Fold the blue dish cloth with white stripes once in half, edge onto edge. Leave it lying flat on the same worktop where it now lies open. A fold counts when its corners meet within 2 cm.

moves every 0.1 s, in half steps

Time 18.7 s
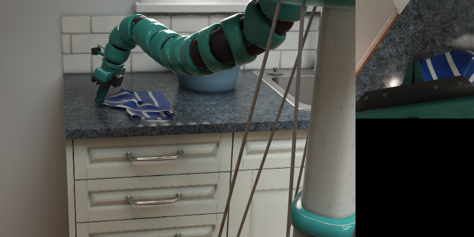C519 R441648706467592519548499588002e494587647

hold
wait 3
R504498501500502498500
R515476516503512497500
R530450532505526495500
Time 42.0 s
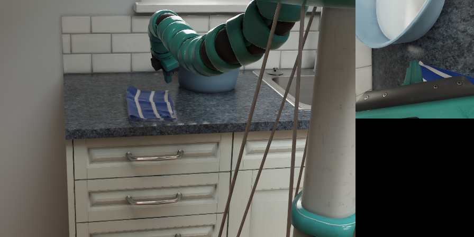C519 R497638743512584553551540424000e508588656

hold
hold
R514474475500500502540e522502485
R527450455501500506540e551504473
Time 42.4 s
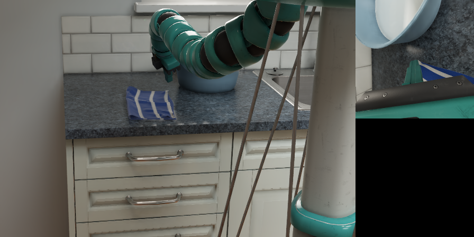C519 R498635740511585552551541424000e510588655

R535440447503500507540e570500471
R539444445503498505540e583496478
R546456443501498504540e598496484
R552468442501498504540
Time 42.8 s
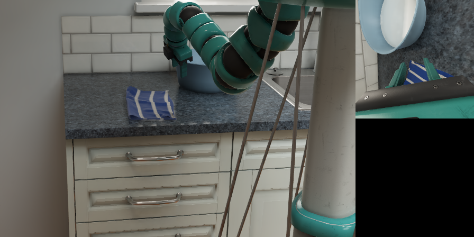C519 R507625728507583555549545426057e529588650

R555474441499500504540
R554480443500500502540
R535490463498498501524
hold
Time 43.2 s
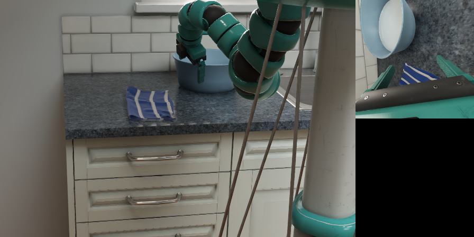C519 R516622719505583555550546426110e548588647

hold
R499498498
hold
hold
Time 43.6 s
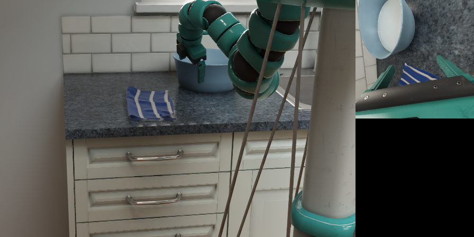C519 R516622719505584554549545426110e548588648

R501498496
hold
hold
hold
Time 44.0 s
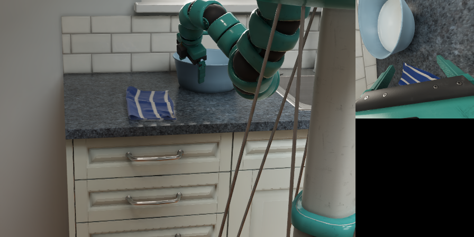C519 R516622719505584554549545426110e548588648

hold
hold
hold
hold
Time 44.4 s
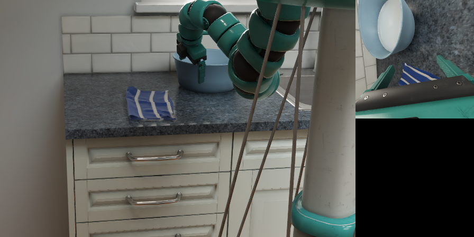C519 R516622719505584554550545426110e548588648

done
